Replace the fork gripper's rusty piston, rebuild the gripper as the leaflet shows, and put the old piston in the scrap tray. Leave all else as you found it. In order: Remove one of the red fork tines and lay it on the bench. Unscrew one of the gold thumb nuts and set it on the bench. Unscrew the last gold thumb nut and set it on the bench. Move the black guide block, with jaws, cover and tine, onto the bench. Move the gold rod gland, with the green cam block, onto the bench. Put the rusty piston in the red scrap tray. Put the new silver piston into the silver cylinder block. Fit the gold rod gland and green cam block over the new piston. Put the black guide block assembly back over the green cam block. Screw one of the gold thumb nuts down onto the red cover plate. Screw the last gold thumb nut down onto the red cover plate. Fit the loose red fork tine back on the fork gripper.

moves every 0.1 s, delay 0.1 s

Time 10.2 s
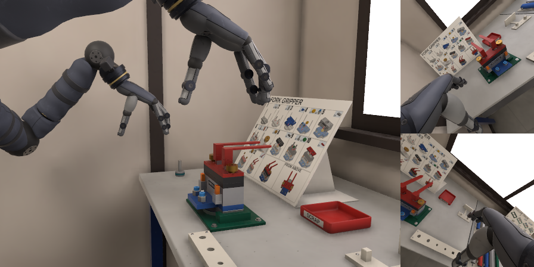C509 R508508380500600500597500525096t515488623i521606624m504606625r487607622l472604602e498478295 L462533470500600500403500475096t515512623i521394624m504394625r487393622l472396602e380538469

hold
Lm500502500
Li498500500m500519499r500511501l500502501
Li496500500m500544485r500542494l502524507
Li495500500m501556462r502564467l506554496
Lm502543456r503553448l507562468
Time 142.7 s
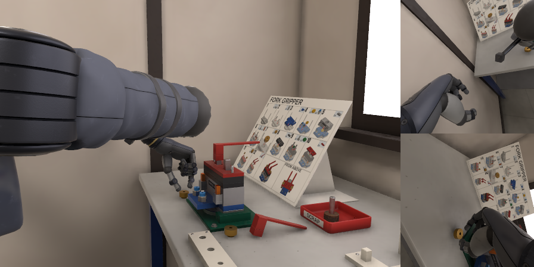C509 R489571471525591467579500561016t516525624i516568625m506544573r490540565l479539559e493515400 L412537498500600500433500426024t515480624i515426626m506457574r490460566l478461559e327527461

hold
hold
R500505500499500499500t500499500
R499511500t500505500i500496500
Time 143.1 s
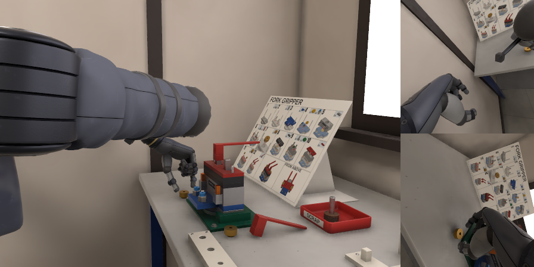C509 R489571471526591467579500561024t515520624i515574625m506544574r490540566l478539560e493515400 L412537498500600500433500426024t515480624i515426626m506457574r490460566l478461559e327527461

R499513500500499500500i500495500
R499511500500499500500
R500507500t500504500i500495500
Rt500503500i500495500
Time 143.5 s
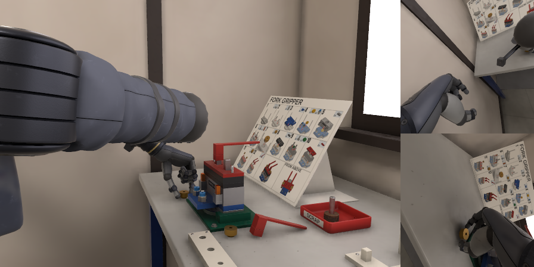C509 R488576471526590466579500562017t515525624i516570625m506544574r490540566l478539560e492518400 L412537498500600500433500426024t515480624i515426626m506457574r490460566l478461559e327527461

Rt500503500i500495500
Rt500504500i500494500
Rt500504500i500494500
Rt500501500i500497499
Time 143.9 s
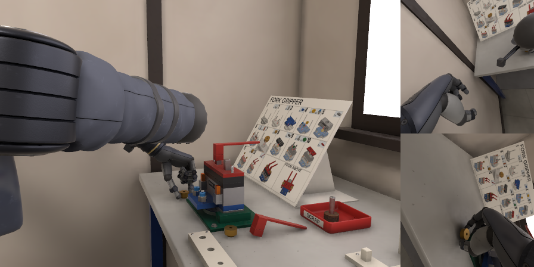C509 R488576471527590466579500562013t515527624i515566626m506544574r490540566l478539560e491518400 L412537498500600500433500426024t515480624i515426626m506457574r490460566l478461559e327527461

Rt501512497i502487496m500500498r500500498l501500498
Rt502523492i504476491m500500497r500500497l501500497
Rt503531488i505471487
Rm500500497r500500497l501500497
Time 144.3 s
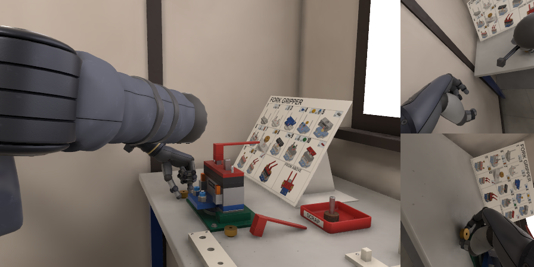C509 R488576471526590466579500562009t515529624i515563625m506544572r490540564l479539558e491518400 L412537498500600500433500426024t515480624i515426626m506457574r490460566l478461559e327527461

R500499500t503530488i505471487m500500497r500500497
R499494500t504530488m500500497l501500497
R501485499m500500497r500500497
R506474497500503500500
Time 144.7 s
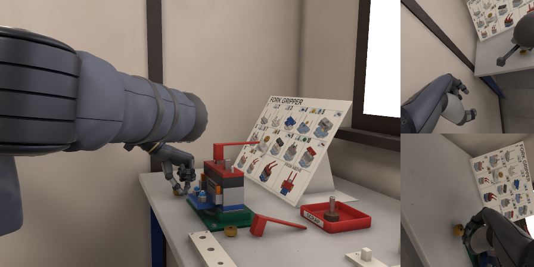C509 R488574471526590466579500562000t514542620i518550621m506544569r490540561l480539555e492518400 L412537498500600500433500426024t515480624i515426626m506457574r490460566l478461559e327527461

R511466493500506500500t504518492i502483492m500500497r500501497l500501498e510481497
R516460490500508500500t501493504i497509505m500500507r499501506l499500506e512476497
R519458489500509500500t502496504i498507504
R520458488500510500500t502498503i498504503
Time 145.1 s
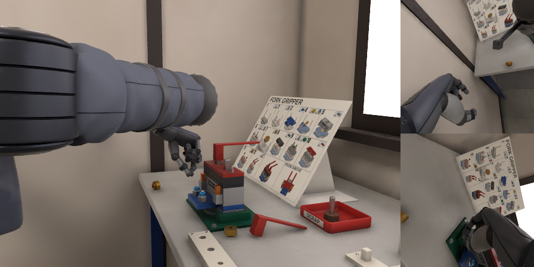C509 R494559468523590464584500554000t514540622i517553624m506543570r490540562l479539556e496510399 L412537498500600500433500426024t515480624i515426626m506457574r490460566l478461559e327526461

R522459487500511500500t501503501i500498501r500500502e512473492
R526464485500512500500t500505500e511470493
R527472484500513500500i501495500e511471490
R521488487500511501500t501511496i502488495m500500498r500500499l501500499e508482493
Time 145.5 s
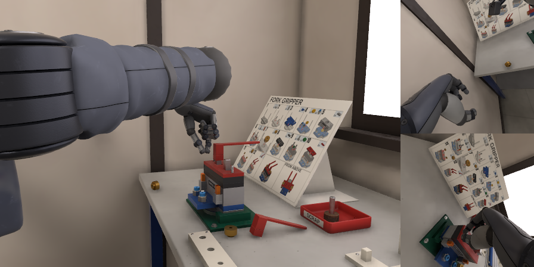C509 R504543461517591461592500539000t515541624i516554626m506544575r490540566l478539560e502499396 L412537498500600500433500426024t515480624i515426626m506457574r490460566l478461559e327527461

R513501492500507500500t503523490i505476489m500500497r500500497l501500497e505493495
R506505496t504531485i506469483m500500497
Rt504530485m500500497r500500497l501500497
Rm500500497r500500497l501501497
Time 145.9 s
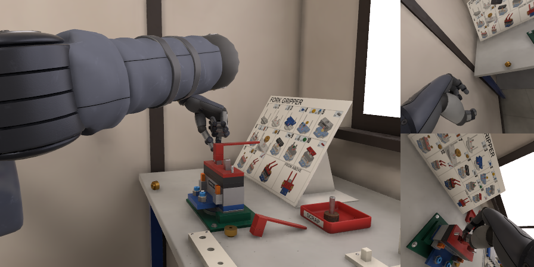C509 R509542458513591460595500530000t514543624i517551625m506544572r490540563l479539557e505494393 L412537498500600500433500426024t515480624i515426626m506457574r490460566l478461559e327527461

Rm500500497
Rm500500497r500500497l500500498
Rm500500497r500501497l500500498
Rm500500497l500500498
Rm500500497r500501497l500501498
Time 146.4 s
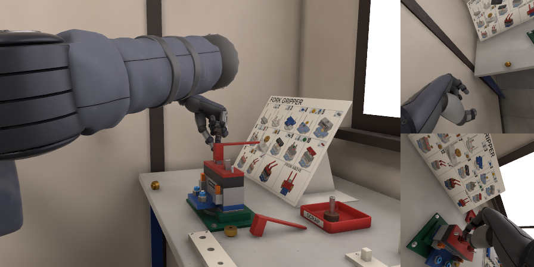C509 R509542458513591460595500530000t512544623i517551625m506544567r490540559l479540554e505494393 L412537498500600500433500426024t515480624i515426626m506457574r490460566l478461559e327527461

Rt506526487i505473485m500500497
R498499502500497501500t508538477i508462474m500501498r500501499l500501499
R495500503500494502500t510542471i510458468e501495498
R492501505501490504500t508533481i507467479m500500502r500500501l500500501e504494496
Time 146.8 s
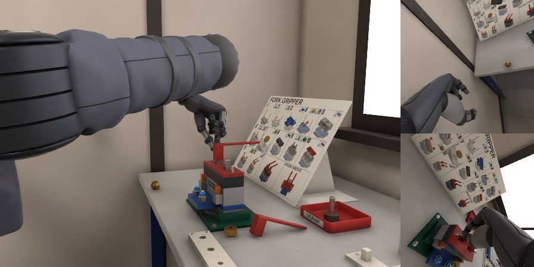C509 R508542459513591460594501533000t511545623i517550625m506544564r490541557l478541552e505494393 L412537498500600500433500426024t515480624i515426626m506457574r490460566l478461559e327527461

R489502507502486505500t506510496i502488494m500499507r500500504l501498503
R488505508502484506500t506481507i496523509m500498509r500499508l500499505
R487508509502483506500t506479507i496524508m500499509l500499504
R487509509502483506500i496522507
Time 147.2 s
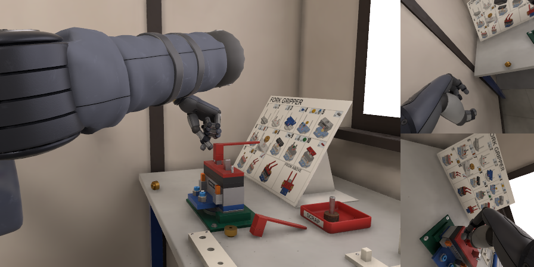C509 R503544462514593465585507553000t509551619i519540619m506544569r490541563l478539556e507493392 L412537498500600500433500426024t515480624i515426626m506457574r490460566l478461559e327527461

R487508509502483506500t507484505m500500503r500500502l500500502
R487508509502483507500t507485505i497517506
R487508508502483507500t507489503i498513503
R488509508502483506500l501500502
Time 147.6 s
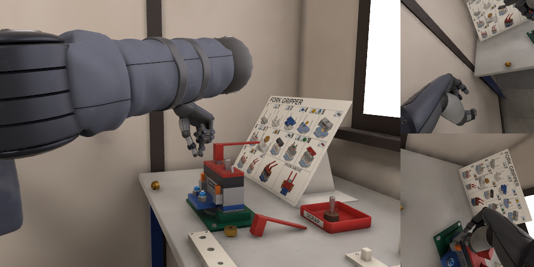C509 R497547467514595471567512573001t514535624i516558625m506544574r490540566l478539558e510496390 L412537498500600500433500426024t515480624i515426626m506457574r490460566l478461559e327527461

R487509509502483506500t500497500i499503500
R487509509502483506500t500498500i499503500e505505496
R488508508502484506500t500497500i500503500
R488508508502484506500
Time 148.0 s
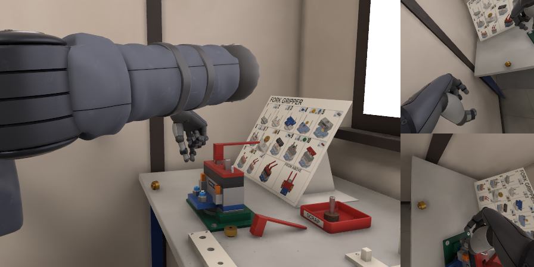C509 R492551471512597477545515588006t515532624i515562625m506544574r490540566l479539560e512499388 L412537498500600500433500426024t515480624i515426626m506457574r490460566l478461559e327527461

R487508509502483507500t500497500i500503500
R488509509502483507500
R488508509502483506500t500497500i499503500
R488509509502483506500
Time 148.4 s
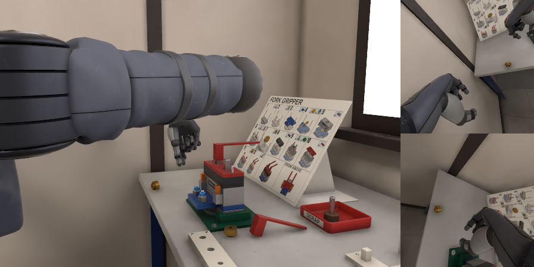C509 R486555475508598482519516597011t515529624i515565625m506544574r490540566l479539560e514503387 L412537498500600500433500426024t515480624i515426626m506457574r490460566l478461559e327527461

R487509509502483506500t500497500i499503500
R488509509502483506500i500502500
R487508509502483507500t500497500i500503500
R487508509502483507500
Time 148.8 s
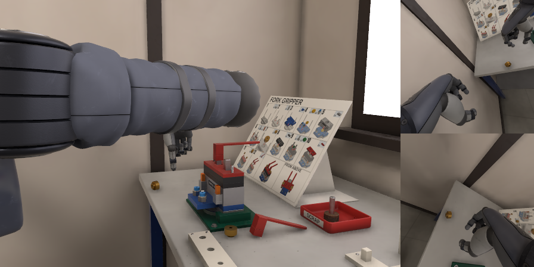C509 R480559479503599486492514599015t515526624i515568625m506544574r490540566l479539560e513509388 L412537498500600500433500426024t515480624i515426626m506457574r490460566l478461559e327527461

R487509509503483506500t500497500i500503500
R488509509502484506500e491511505
R488509509502484506500t500497500i500503500e488510508
R488509509502483506500e485511509
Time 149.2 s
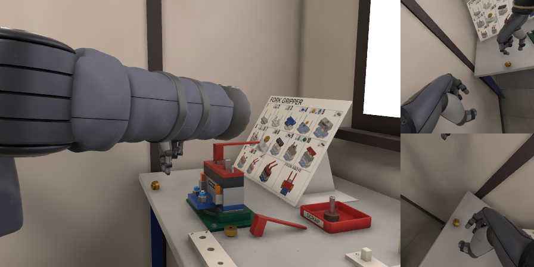C509 R475562483498599488469510595019t515523624i515570625m506544574r490540566l479539560e509515390 L412537498500600500433500426024t515480624i515426626m506457574r490460566l478461559e327527461

R488509509502483506500t501497500i500503500
R488509509502483506500
R488508508502484505500i500502500e478500514
R491506506501488504500t500499500e480496512
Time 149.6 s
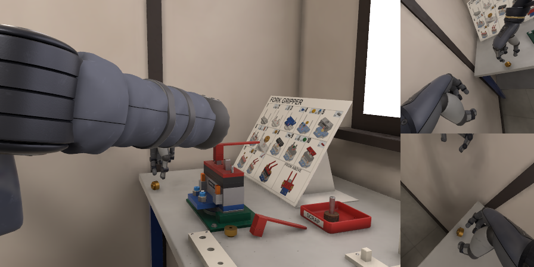C509 R469566487491599490445504584023t515520624i515573625m506544574r490540566l479539560e501519395 L412537498500600500433500426024t515480624i515426626m506457574r490460566l478461559e327526461

R495502505501493502500e485497508
R498502502501497501500
hold
hold
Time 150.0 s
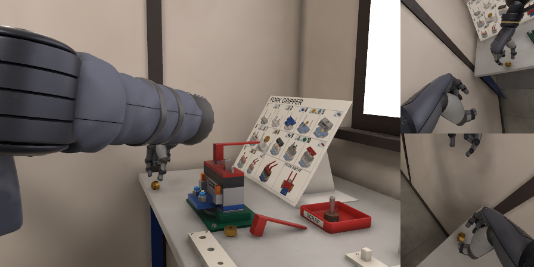C509 R466568489488599490435500576024t515520624i515574625m506544574r490540566l479539560e495518399 L412537498500600500433500426024t515480624i515426626m506457574r490460566l478461559e327527461

hold
hold
R500506499
R500513499t500504500i500496500
R500516499500501500500t500505500
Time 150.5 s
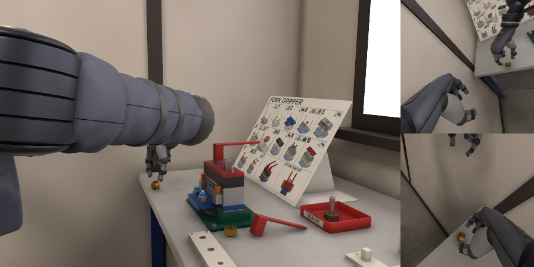C509 R466569489488599490435500576024t515520624i515574625m506544574r490540566l479539560e495519398 L412537498500600500433500426024t515480624i515426626m506457574r490460566l478461559e327527461

R500515500i500496500
R501509500500501500500t500504500i500496500
Rt500504500i500496500
Ri500496500
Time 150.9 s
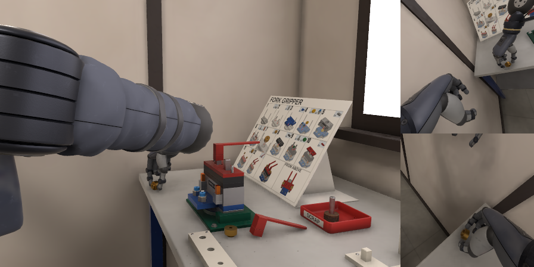C509 R467575489488599490436500577017t515525624i515570625m506544574r490540566l479539560e494522398 L412537498500600500433500426024t515480624i515426626m506457574r490460566l478461559e327527461

Rt500504500i500496500
Rt500504500i500495500
Rt500504500i500495500
Rt500504499i501495499
Rt501515495i502485495m500500498r500500498l500500498
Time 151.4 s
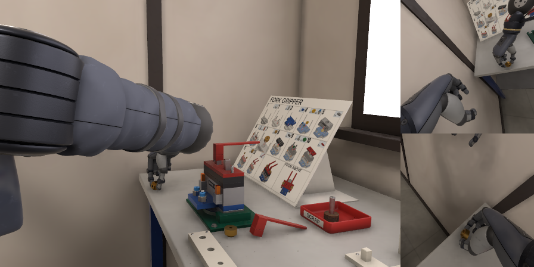C509 R467575489488599490436500577011t516529625i515566626m506544574r490540566l479539560e494522398 L412537498500600500433500426024t515480624i515426626m506457574r490460566l478461559e327527461

Rt502525491i504476490m500500497r500500497
Rt502527489i504474489m500500497l501500497
R500499499t503528489i505474489m500500497r500500497
R502495498500500499500m500500497r500500497l501500498
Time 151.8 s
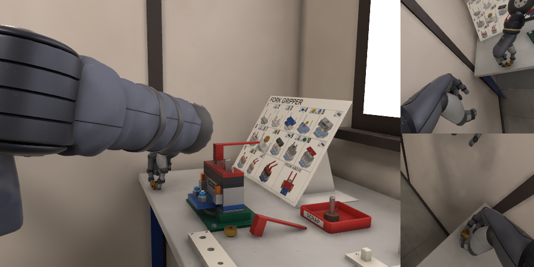C509 R467575489488599490436500577009t515530624i515564625m507544571r490540563l479539558e494522398 L412537498500600500433500426024t515480624i515426626m506457574r490460566l478461559e327527461

R504491497501501497500m500500497l500500498
R504493495504503492500m500500497r499500497l500500498
R504497493506504488500
R503499493506505486500m500500497r500500497l500500498e522485488
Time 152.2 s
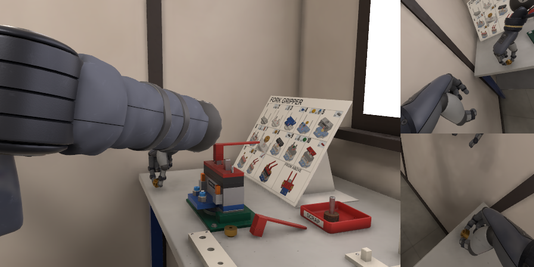C509 R468573488494600493438502579009t515530624i515564625m507544568r490540561l479539555e499521396 L412537498500600500433500426024t515480624i515426626m506457574r490460566l478461559e327527461

R503500493506505485500e517483491
R503500492507505484500m500500497r500501498l500501498e514482493
R503500492507505484500e510483495
R503501492506505484500
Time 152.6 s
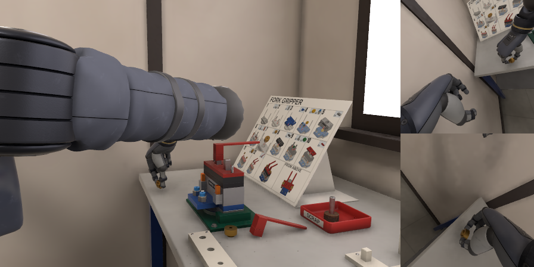C509 R471573485517599502445507583009t515530624i515564625m507544565r490540558l479540553e507514392 L412537498500600500433500426024t515480624i515426626m506457574r490460566l478461559e327527461

R503501493506505484500m500501499r500501499l500501499
R503501493507505484500
R503501493507505484500
R503501493507505485500r499501499l500501499
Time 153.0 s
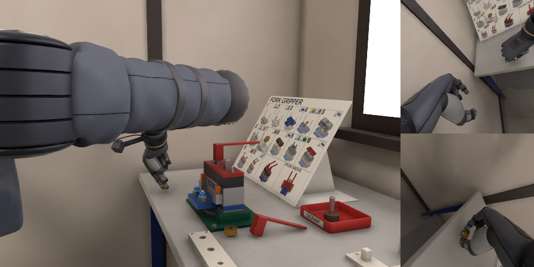C509 R473573482540591510454511588009t515530624i515564625m507545563r490541557l478541552e509508391 L412537498500600500433500426024t515480624i515426626m506457574r490460566l478461559e327527461

R503501493507505485500
R504502493506505484500
R504502494506505483500e488496509
R503502494507505484500e487499509 Le500499500
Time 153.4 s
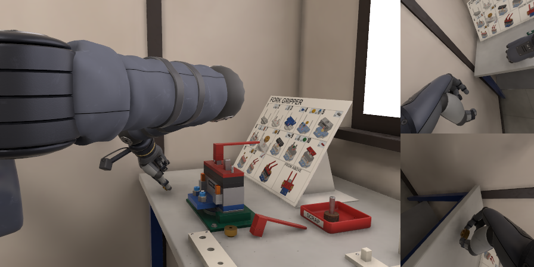C509 R476574479561578515464511593009t515530624i515564625m507545563r490542556l478542551e507507393 L412537498500600500433500426024t515480624i515426626m506457574r490460566l478461559e327527461

R504502494507505484500e490509506
R504502493507505484500e491516505
R505503493506506484500e489522505
R504502494506506484500e489523504
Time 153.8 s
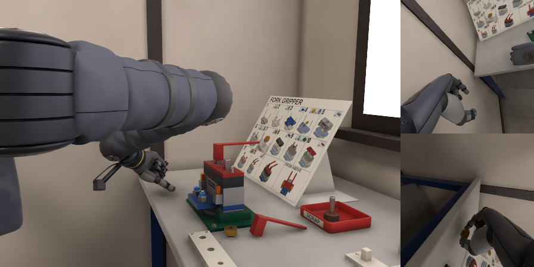C509 R478574476579559517473508596009t516530624i515564625m507545563r489542556l478542551e502510396 L412537498500600500433500426024t515480624i515426626m506457574r490460566l478461559e327527461

R504502494507505484500e489522503
R504503493507505484500e489523502
R504502494506505485500e489522501
R503502496504503489500e491518501
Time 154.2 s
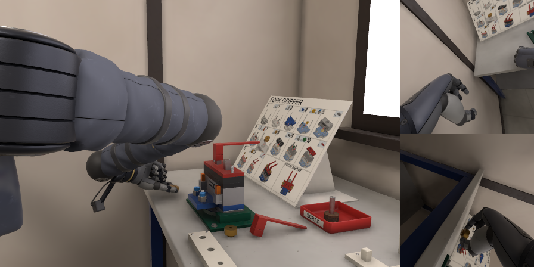C509 R480574474592537515483503598009t516530624i515564625m507545563r489542556l478542551e497520397 L412537498500600500433500426024t515480624i515426626m506457574r490460566l478461559e327526461

R502501498503502493500e494513500
R502500498502501496500
R500500499
hold
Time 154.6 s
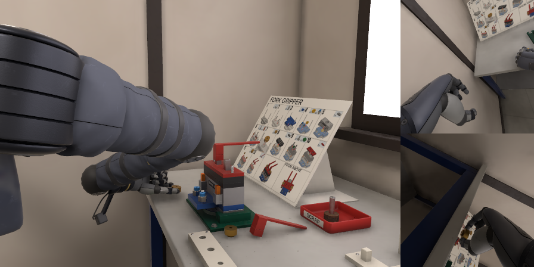C509 R482574472596525513487500599009t516530624i515564625m507545563r489542556l478542551e495526397 L412537498500600500433500426024t515480624i515426626m506457574r490460566l478461559e327526461

R500500500
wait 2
R500503500
R500506500e499509498
R500507500e500513496
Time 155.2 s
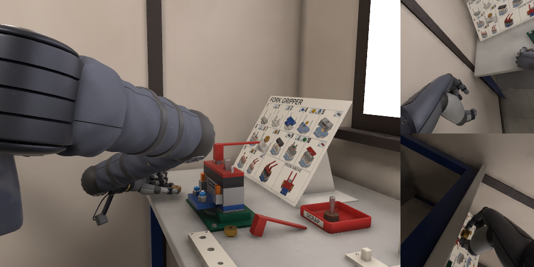C509 R482574472596524513486500599009t516530624i515564625m507545563r489542556l478542551e495526397 L412537498500600500433500426024t515480624i515426626m506457574r490460566l478461559e327526461

R501506499t502521493i503480493r500501500e500512496
R501504499t501507498i501493498r500501500e500509497
R500502500t500499500i500501500r500499500e500508497
Rt500498500i500502500r500499500
